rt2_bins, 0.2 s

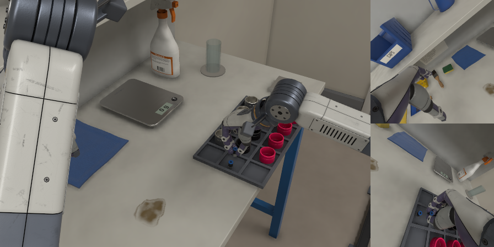R 507 -538 50, 0 0 -100, 98 -21 0, 4, tips 15 36 124, 23 55 125, 7 55 126, -10 42 60, -22 40 54. L 614 -116 368, 0 0 -100, -100 0 0, 96, tips 15 12 123, 21 -106 124, 4 -106 125, -13 -107 122, -28 -104 102. Camera 228 105 709, 43 -64 -64, -84 -54 -2

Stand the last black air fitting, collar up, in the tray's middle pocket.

0 128 128 127 128 128 128 255 128 128 128 128 128 128 128 128 128 128 128 128 128 128 128 128 128 128 128 128 128 0 128 128 128 128 128 128 128 128 128 128 128 128 128 128 128
